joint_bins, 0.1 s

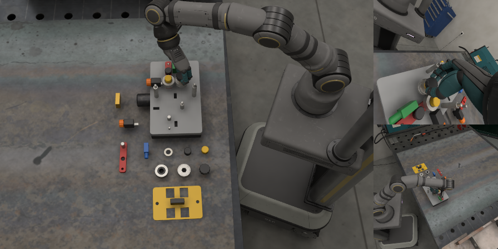R joints -20 41 -20 69 37 101 -141, 465 125 102, 1 0 -100, -77 64 -1, 24, tips 13 20 104, 20 56 105, 5 57 105. Torso joints 505. Base. Camera 216 764 1215, 14 -40 -91, -93 -36 1

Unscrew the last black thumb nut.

128 130 129 124 124 131 123 27 128 128 128 128 128 128 128 128 128 128 128 128 128
